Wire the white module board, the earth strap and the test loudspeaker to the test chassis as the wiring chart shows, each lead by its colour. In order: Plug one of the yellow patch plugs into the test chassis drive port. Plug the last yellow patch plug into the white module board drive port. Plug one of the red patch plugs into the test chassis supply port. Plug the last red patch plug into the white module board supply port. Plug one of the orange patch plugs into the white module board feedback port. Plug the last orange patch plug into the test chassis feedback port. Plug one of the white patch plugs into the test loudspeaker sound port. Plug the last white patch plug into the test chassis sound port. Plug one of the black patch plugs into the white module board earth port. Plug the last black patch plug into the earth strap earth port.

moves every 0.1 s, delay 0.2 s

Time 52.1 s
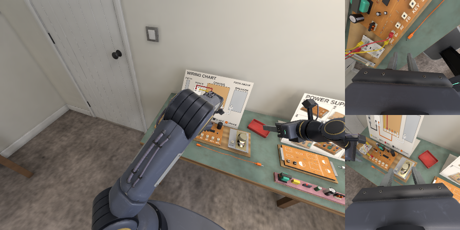C546 R605622344483570569597500524050e608555230 L532662364476597502519507402026e513567304

L505515495500512514500
L504514496500512514500
L504513497500512513500
L503512499500513513500
L502510500500513513500
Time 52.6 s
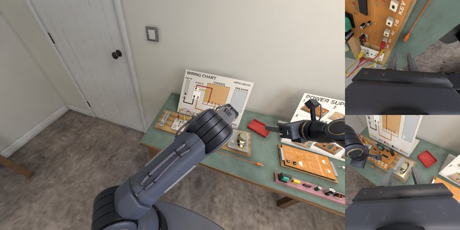C546 R605622344483570569597500524050e608555230 L535671362452587509494507400026e525580302

L501508499500513513500
L501506499500513512500
L500505499499511510500
L500504500499509507500
L500501500500505504500
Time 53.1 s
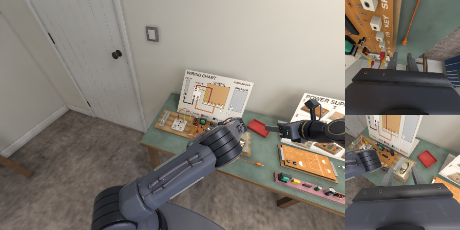C546 R605622344483570569597500524050e608555230 L537676362436574522470502405026e532591298

hold
hold
hold
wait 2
R498499500 L497500500
hold
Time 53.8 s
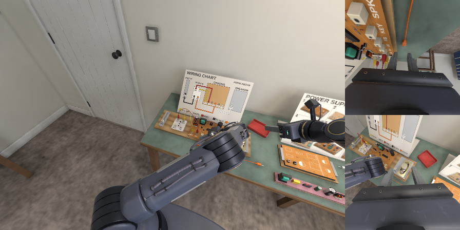C546 R605622344483570569597500524050e608555230 L537676362434570526464500407026e533592297

L497500500
hold
hold
L500505497500500499496
L500512495
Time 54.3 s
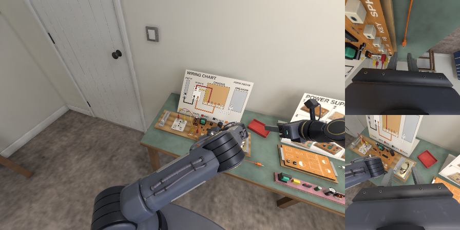C546 R605622344483570569597500524050e608555230 L536677362434570526464500407026e533592297

L500515496
L499513498500500500506
L499511499
R498499499 L499510499
hold
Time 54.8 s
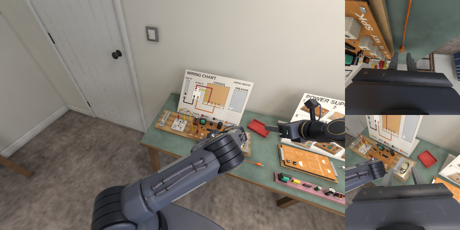C546 R605622344483570569597500524050e608555230 L537683361434571526464500407022e534596298

L499501500
L499500500500500499478
hold
hold
hold
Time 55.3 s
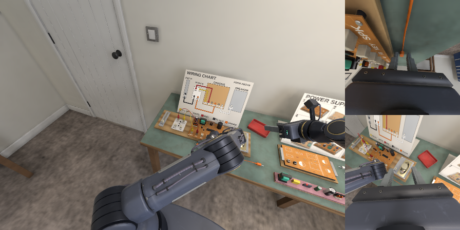C546 R605622344483570569597500524050e608555230 L537685361434571526464500407022e534597298

hold
hold
L499497499
L500489499
L502478500e499491497
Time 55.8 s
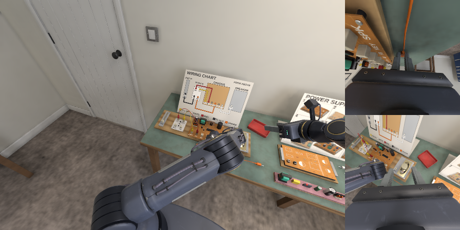C546 R605622344483570569597500524050e608555230 L537685361435571525464500407011e534596298

L504465499501498497500e495479493
L506454497502496492500e489466493
L507449496502494488500e484460493
L508449496503492486500
L508451497503492486500
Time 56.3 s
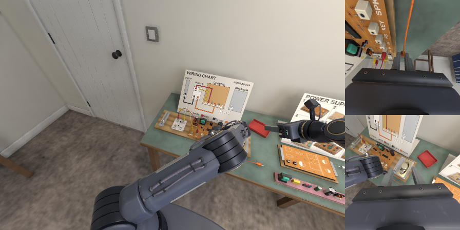C546 R605622344483570569597500524050e608555230 L539671361438574525466504406011e531586295

L511450497503492485500
L513450496503492485500
L515451495504492485500
L515450494504492485500
L513451494503492485500
